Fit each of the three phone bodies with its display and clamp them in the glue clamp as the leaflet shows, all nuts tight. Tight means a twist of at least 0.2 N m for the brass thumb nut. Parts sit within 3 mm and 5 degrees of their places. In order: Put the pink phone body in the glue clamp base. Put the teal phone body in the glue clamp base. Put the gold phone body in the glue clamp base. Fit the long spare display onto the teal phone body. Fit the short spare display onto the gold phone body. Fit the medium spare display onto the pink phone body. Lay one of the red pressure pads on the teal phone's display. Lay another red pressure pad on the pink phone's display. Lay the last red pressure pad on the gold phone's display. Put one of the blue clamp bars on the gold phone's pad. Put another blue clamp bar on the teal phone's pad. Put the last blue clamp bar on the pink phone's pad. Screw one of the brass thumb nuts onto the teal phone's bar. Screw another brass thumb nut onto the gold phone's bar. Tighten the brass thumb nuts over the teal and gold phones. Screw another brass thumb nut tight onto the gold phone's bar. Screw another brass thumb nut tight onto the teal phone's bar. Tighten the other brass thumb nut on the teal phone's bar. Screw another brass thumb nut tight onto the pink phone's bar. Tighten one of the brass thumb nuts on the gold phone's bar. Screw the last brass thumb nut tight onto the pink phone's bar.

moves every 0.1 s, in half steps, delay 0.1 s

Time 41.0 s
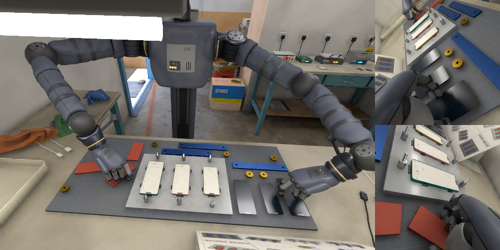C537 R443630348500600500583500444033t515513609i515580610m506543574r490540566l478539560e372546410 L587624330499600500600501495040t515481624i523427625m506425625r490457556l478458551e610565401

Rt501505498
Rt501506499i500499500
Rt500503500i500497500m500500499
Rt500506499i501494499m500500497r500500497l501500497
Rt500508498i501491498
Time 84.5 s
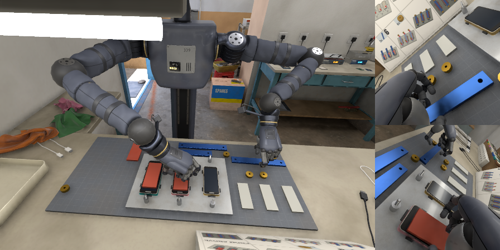C537 R498622343500600499600500495033t515514609i515580610m507544568r490541560l478539555e410551382 L572626366500600500508500600026t516482607i516425608m506456574r490460566l479461560e632551441

Rm500499504l501500502 Li501503499m500500499r500500499
R499496502 Li500502500m499500500r499500500
R486488510r500500502l500500502 Lt500498499i500503499m500500499r500500499l500500499
R470476521r500501501e465474514 Lt500499500i500500501m500500501r500500501l501500500
R448470538r500501501 Lt500499500i500502500m501500500r501500500
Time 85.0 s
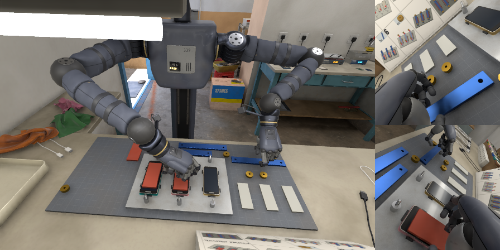C537 R497621344500600500600500495033t515514609i515580610m507543574r490539565l479539558e408550382 L572626366500600500508500600021t516479606i517428607m506456574r490460566l478461559e632551441

R431470553 Lt500501501i500499501r500500501
R416480565r500500501 Li500499500
R409486565502498501500e413482559
R408492567e418486569
R411494566e420490575
